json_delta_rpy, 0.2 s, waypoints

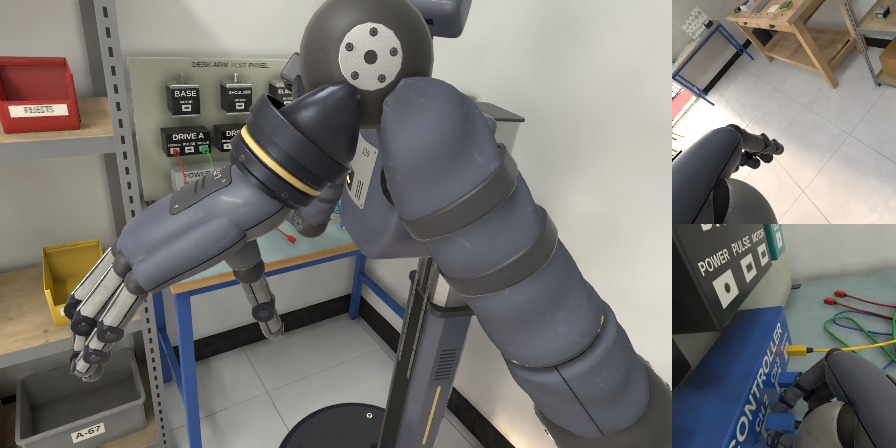R 210 -749 70, 13 -74 -66, -98 -20 2, 3, tips 14 34 123, 18 60 127, 7 45 63, -10 43 56, -22 42 51. L 388 470 442, 0 0 -100, -100 0 0, 96, tips 15 12 123, 21 -106 124, 4 -106 125, -13 -107 122, -28 -104 102. Base. Camera 360 731 666, -24 -86 -46, -97 22 9

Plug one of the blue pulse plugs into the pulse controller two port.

{"right": {"position": {"x": 0.1, "y": 2.2, "z": 0.9}, "rotation": {"roll": 0.0, "pitch": 0.0, "yaw": 0.2}, "grip": 0.06, "thumb": {"thumb_x": -2.0, "thumb_y": -3.0, "thumb_z": 0.0}, "index": {"index_x": -3.0, "index_y": 2.0, "index_z": -1.0}, "middle": {"middle_x": 0.0, "middle_y": 0.0, "middle_z": 0.4}, "ring": {"ring_x": -0.2, "ring_y": -0.8, "ring_z": 0.9}, "little": {"little_x": 0.4, "little_y": -0.4, "little_z": 0.1}}, "left": {"position": {"x": 0.6, "y": 0.0, "z": -0.2}}, "base": {"forward": -0.1, "left": 0.0, "turn_left": 0.0}}
